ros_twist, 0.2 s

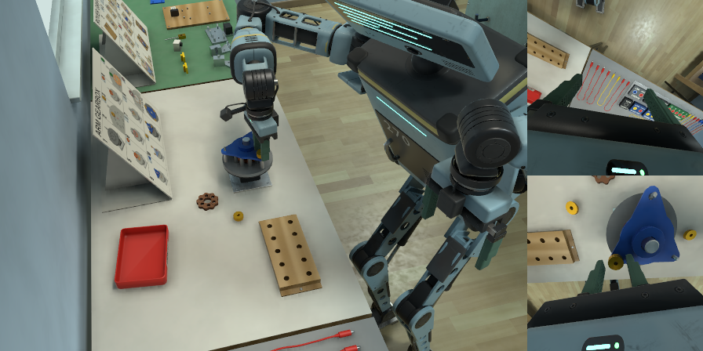R 388 -251 957, 1 1 -100, -11 -99 -1, 38. L 367 361 1221, 0 0 -100, 0 100 0, 110. Base. Camera 885 712 1894, -33 -64 -69, -87 49 -4

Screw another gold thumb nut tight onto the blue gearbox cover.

right_twist: {linear: {x: -0.009, y: -0.029, z: 0.113}, angular: {x: 0.00, y: 0.00, z: 0.36}}
right_gripper: {position: 0.038}
left_twist: {linear: {x: 0.000, y: 0.000, z: 0.000}, angular: {x: 0.00, y: 0.00, z: 0.00}}
left_gripper: {position: 0.110}
cmd_vel: {linear: {x: 0.000, y: 0.000}, angular: {z: 0.00}}
